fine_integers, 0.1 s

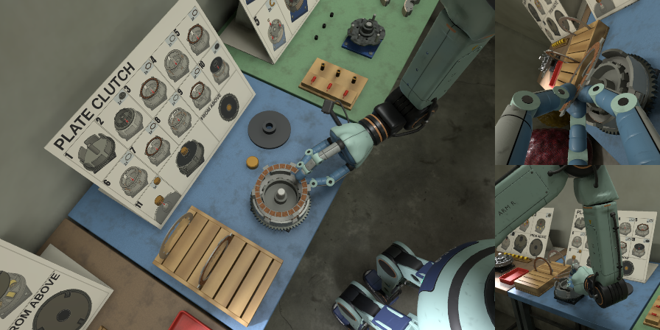R 368 111 109, 18 95 -25, -2 -25 -97, 0, tips 0 -10 147, 5 4 146, -6 4 146. Base. Camera 219 334 747, 34 -22 -91, -64 -77 -6
36820,11069,10872,-18187,1462,-1464,0,0,-955,14655,521,429,14573,-592,428,14591,0,0,0

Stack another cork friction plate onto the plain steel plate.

36837,11067,10677,-18131,1647,-1516,0,0,389,13948,-960,-561,13491,893,-472,13597,-4,-4,0
